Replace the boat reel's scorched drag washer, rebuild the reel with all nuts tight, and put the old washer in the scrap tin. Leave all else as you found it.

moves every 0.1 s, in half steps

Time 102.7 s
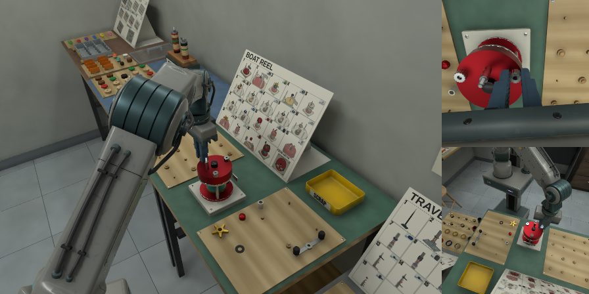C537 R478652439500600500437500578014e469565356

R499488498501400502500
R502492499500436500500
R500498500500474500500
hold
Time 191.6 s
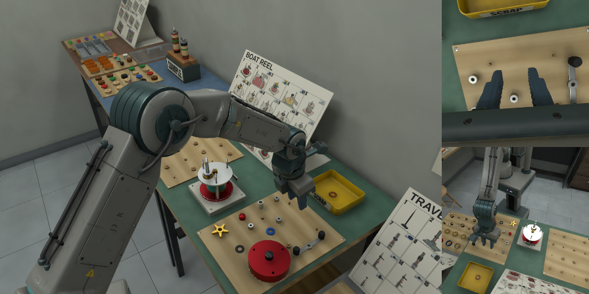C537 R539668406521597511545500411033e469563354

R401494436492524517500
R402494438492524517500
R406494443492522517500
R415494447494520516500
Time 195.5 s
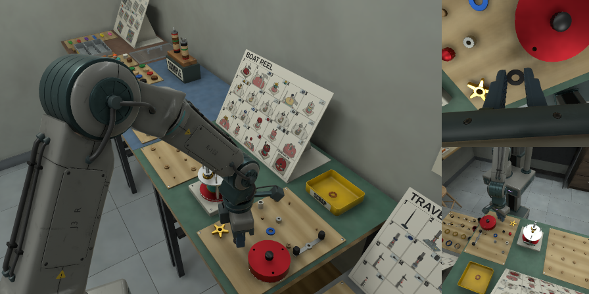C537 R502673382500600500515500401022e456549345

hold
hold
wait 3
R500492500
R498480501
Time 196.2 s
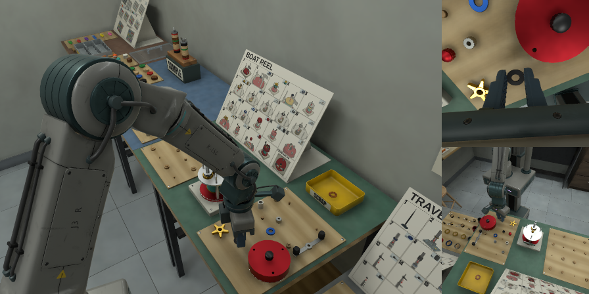C537 R502673382500600500515500401022e455549345

R496464511500498500500
R491454522500494500500
R482448546500490500500
R473446564500486500500
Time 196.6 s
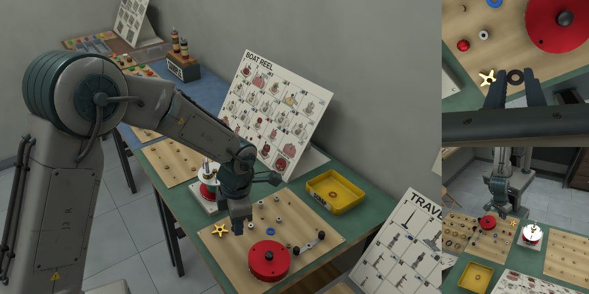C537 R500664387500600500519500402022e452547342

R467442580500482500500
R466440587500480500500
R465440590500478500500
R463440590500478500500
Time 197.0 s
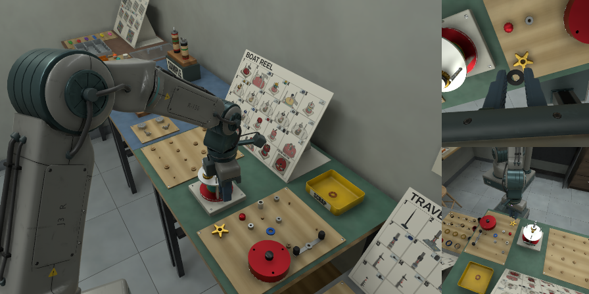C537 R493652404500600500532500405022e447547345

R463442590500478500500
R465446590500480500500e485520534
R466460582500482500500
R469476574500484500500
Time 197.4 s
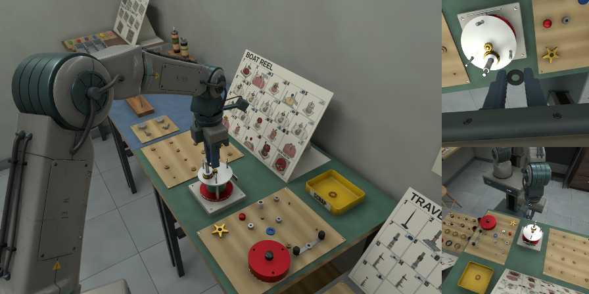C537 R486641422500600500545500411022e445551351

R478502552500486500500
R489520532
R496520515503496501500
R498508505
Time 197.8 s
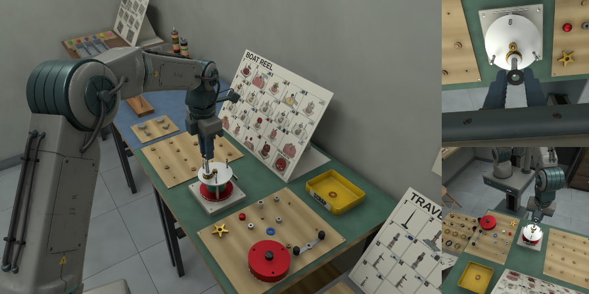C537 R482643430500600500551500414022e445555356

hold
hold
R500510500
R500518500
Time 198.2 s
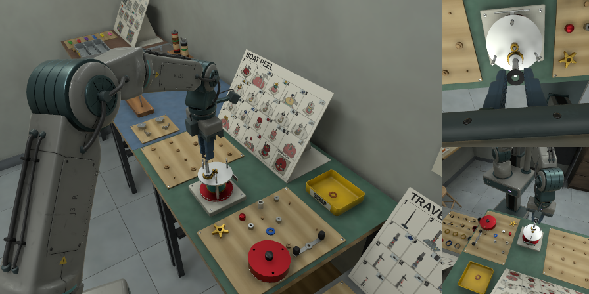C537 R482644430500600500552501414022e445555356

R500522500
R500516500
R499514498
R501514497
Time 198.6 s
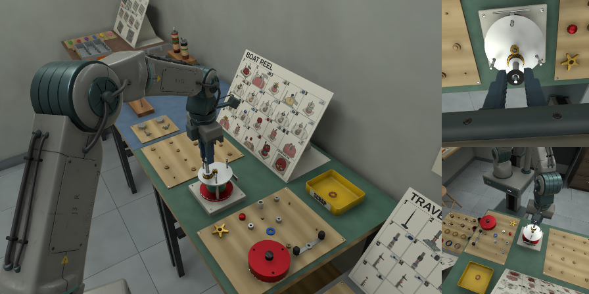C537 R482647430500600500552500414022e445556357

R502528499
R500540500
R500542500
R500534500
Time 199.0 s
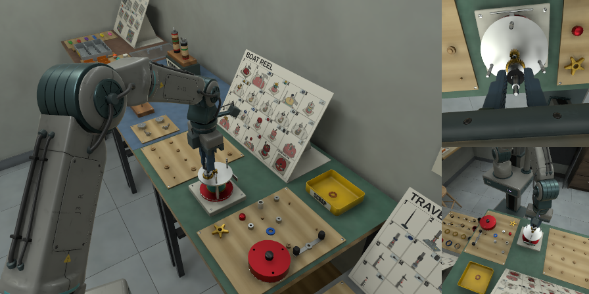C537 R482654431500600500552500414022e446558359

R501524497
R500516500
hold
R500502500
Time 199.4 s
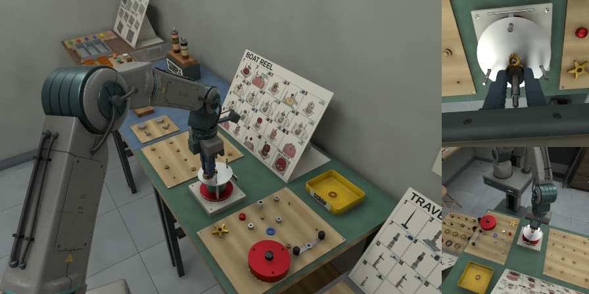C537 R482658430500600500552500414022e446559361

hold
hold
R500500500500500500514
R500498500500500500511
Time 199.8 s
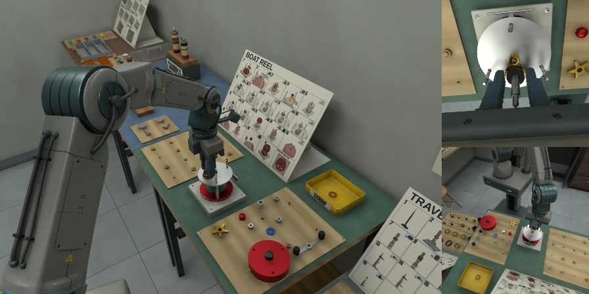C537 R482658430500600500552500414036e446559360

hold
R500492500
R500476500
R500456500
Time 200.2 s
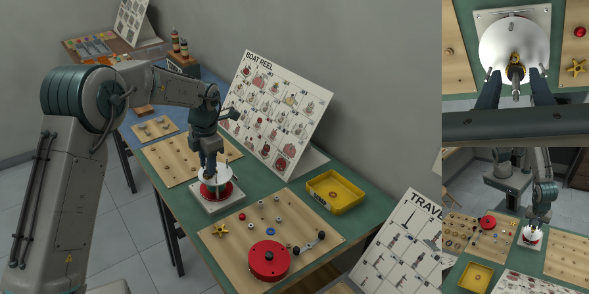C537 R482655431500600500552500414033e446559360

R500434500500500500507
R501424497
R509434491
R520458482
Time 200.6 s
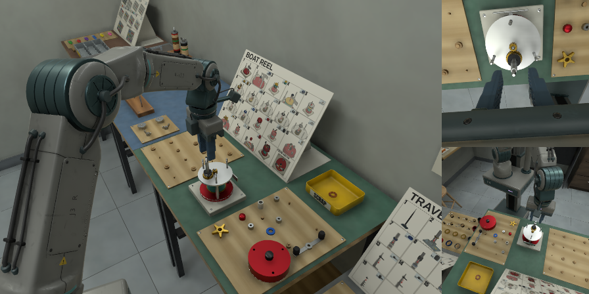C537 R483641429500600500552501414033e445554355

R537486467
R553510453
R566532442
R572550437
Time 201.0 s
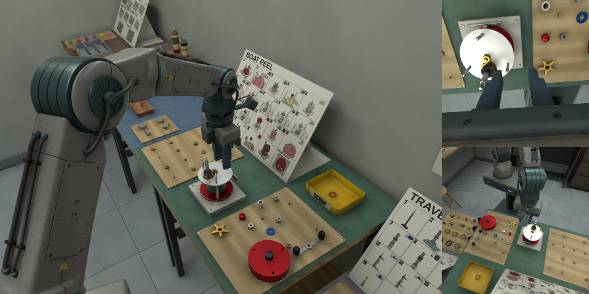C537 R495644420500600500552500414033e449552352

R574560436e531506496
R572564437
R570562438
R568562439
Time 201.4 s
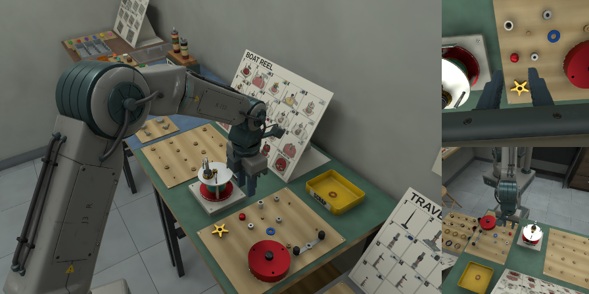C537 R510657407500600500552500414033e457554351

R562556444
R554550450
R543544460
R536542468
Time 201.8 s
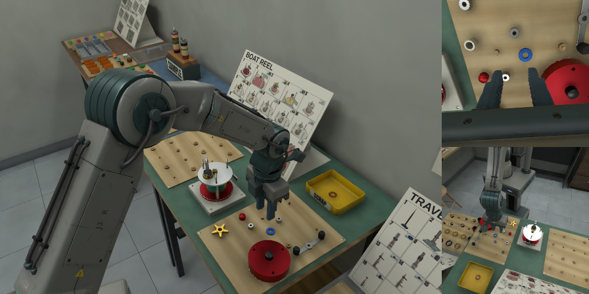C537 R520668397500600500552500414033e465557350

R524538480
R515534489
R506526495
R501518497
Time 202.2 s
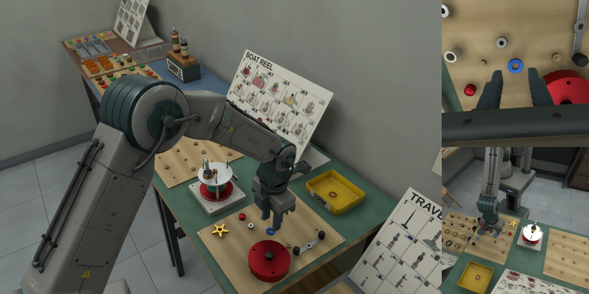C537 R523674395500600500552500414033e469561351

R500508500
R500502500
hold
hold
R500516500500500500505
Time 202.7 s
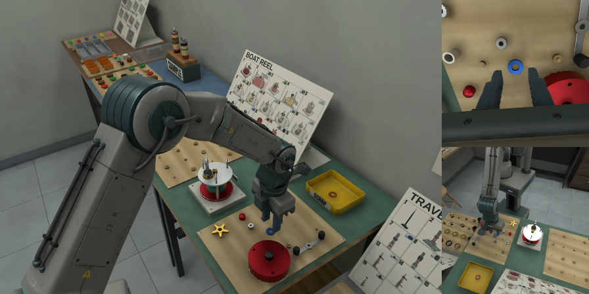C537 R523675395500600500552500414033e469561352

R500530500
R500534500500500500497
R499526498
R499516498
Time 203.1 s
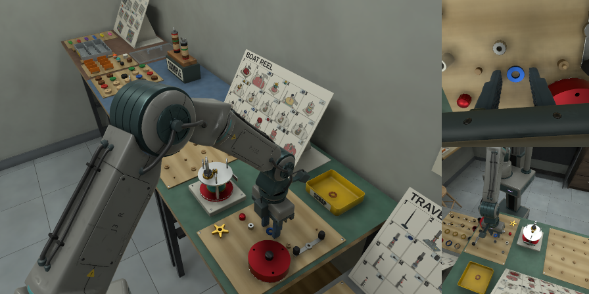C537 R523681395500600500552500414035e471564354

R500512500
hold
hold
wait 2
R500502500500500500478
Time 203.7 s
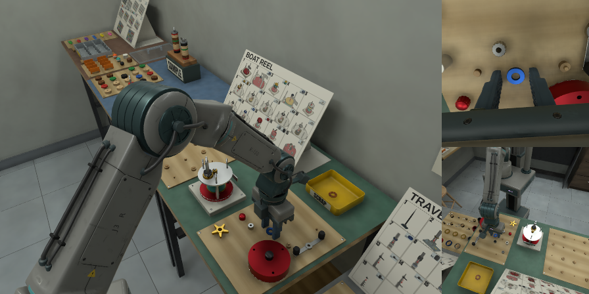C537 R523682395500600500552500414035e471564354

hold
hold
hold
R499496498
R499484498
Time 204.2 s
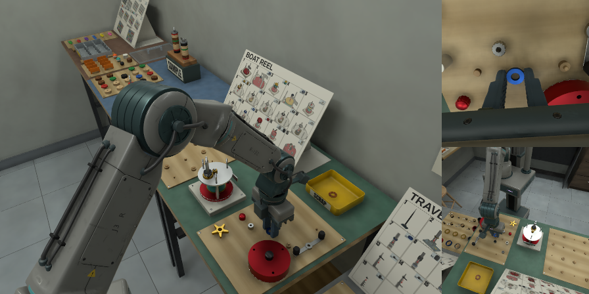C537 R523682395500600500552500414023e471564354

R500466500
R500452500
R500456500
R500476500
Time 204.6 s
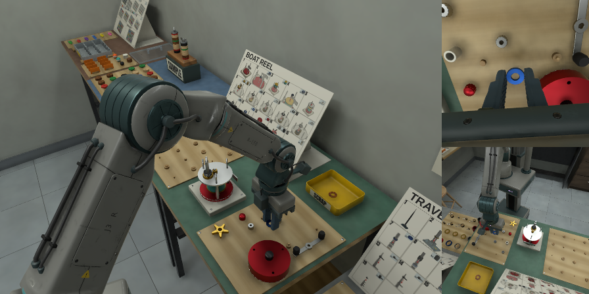C537 R523673395500600500552500414023e469560351

hold
hold
hold
R491486509
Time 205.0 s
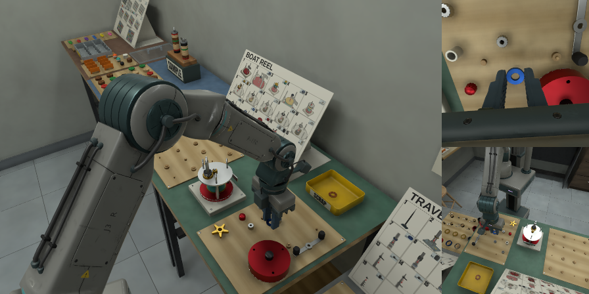C537 R523673395500600500552500414023e469560351

R480472518
R459454535
R444442546
R433434558
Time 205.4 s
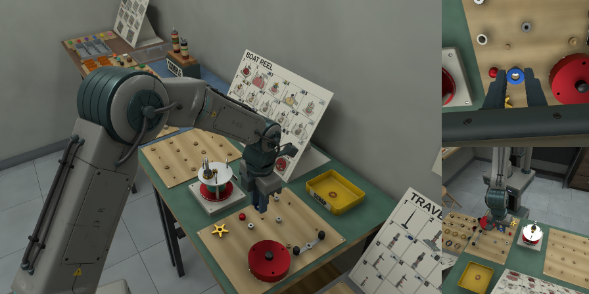C537 R514663403500600500552500414023e463557351

R427432561
R425432562
R426430564
R426432564
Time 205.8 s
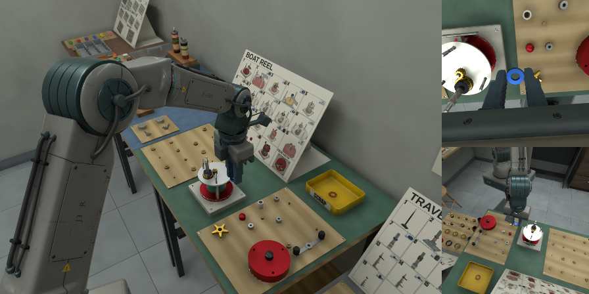C537 R498649416500600500552500414023e453553351

R426436564e457496512
R429450560
R433470556
R453498540
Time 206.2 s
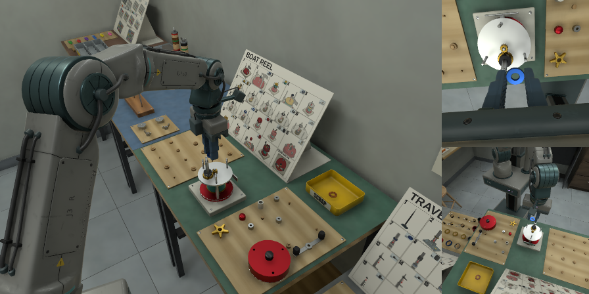C537 R484640428500600500552500414023e445553354

R472518524
R487520510
hold
R500500500500500500500
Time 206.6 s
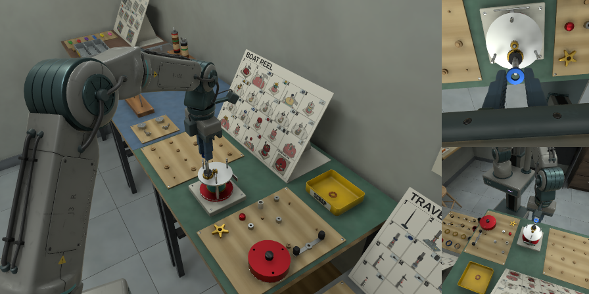C537 R482643430500600500552500414023e444554356

hold
hold
R499510498
R499520498
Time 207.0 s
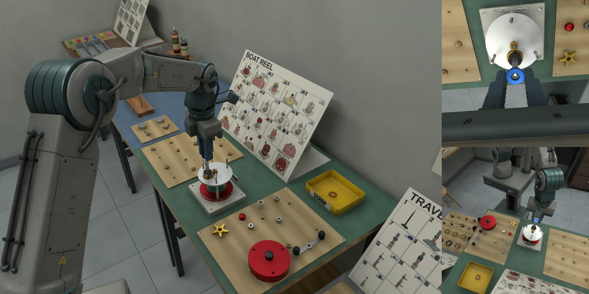C537 R482644430500600500551500414023e444555356

R500522500
R501516502
R500512500
R500514500
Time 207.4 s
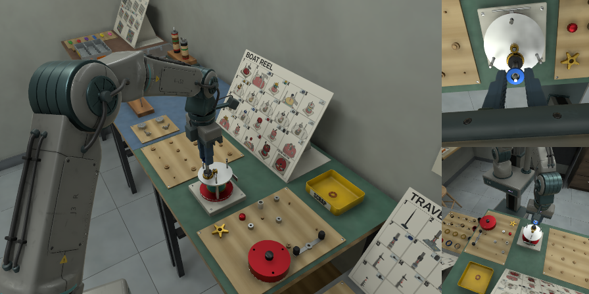C537 R482648430500600500551500414023e445556357

R500528500
R502540499
R501542497
R499532498
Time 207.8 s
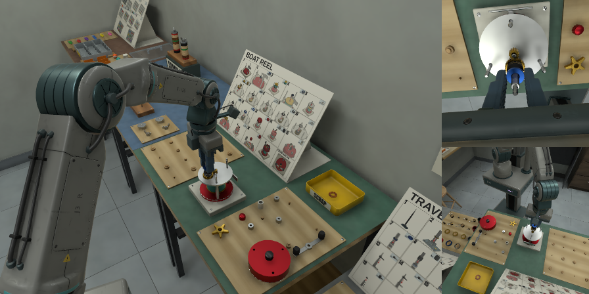C537 R482655430500600500552500414023e445558359

R499522498
R500516500
hold
hold
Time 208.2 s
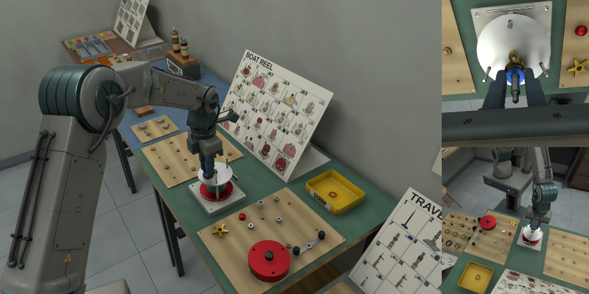C537 R482657430500600500552500414023e446559360

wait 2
R500500500500500500515
R500498500500500500510
hold
R502494499
